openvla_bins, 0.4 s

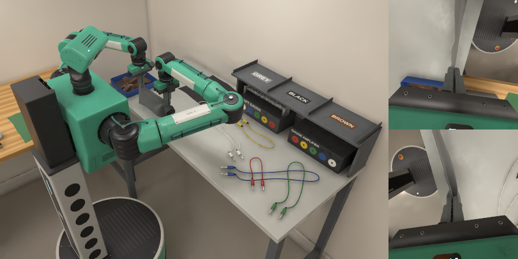R -126 -129 1574, -1 78 63, 78 -38 49, 2. L -264 -225 1693, 0 77 64, -77 41 -49, 2. Base. Camera 1891, 0 -77 -64

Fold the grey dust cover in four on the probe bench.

134 128 135 125 126 131 0 134 128 135 124 126 130 0 128 128 128
